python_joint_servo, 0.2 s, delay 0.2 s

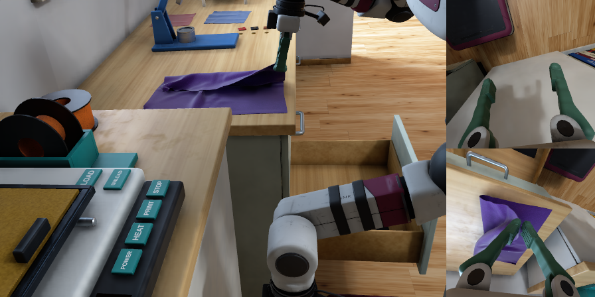R joints -9 41 138 45 -105 26, 315 -341 843, 18 8 -98, -6 100 7, 1. L joints -7 -10 79 -11 -73 0, 284 212 592, 0 0 -100, 0 100 0, 100. Torso joints 741. Camera 276 648 1239, 17 -83 -53, -99 -14 -9
right.servo_j([-0.166, 0.708, 2.402, 0.785, -1.840, 0.455])
right.gripper.move(0.001)
left.servo_j([-0.114, -0.182, 1.384, -0.188, -1.279, 0.001])
left.gripper.move(0.100)
torso.move(0.741)

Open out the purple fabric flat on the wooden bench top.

right.servo_j([-0.176, 0.508, 2.370, 0.681, -1.859, 0.387])
right.gripper.move(0.000)
left.servo_j([-0.114, -0.183, 1.383, -0.189, -1.278, 0.002])
